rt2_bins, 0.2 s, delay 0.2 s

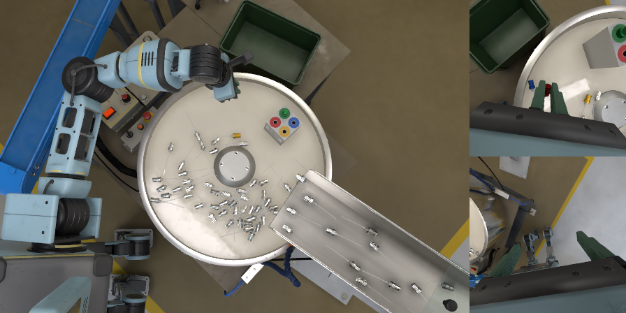R 394 -176 283, 0 0 -100, 0 -100 0, 110. L 487 623 74, 33 8 -94, 22 -98 0, 12. Base. Camera 498 290 1042, 0 14 -99, 100 5 0

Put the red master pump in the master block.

0 128 128 128 128 128 128 0 134 123 151 145 89 149 255 128 128 128
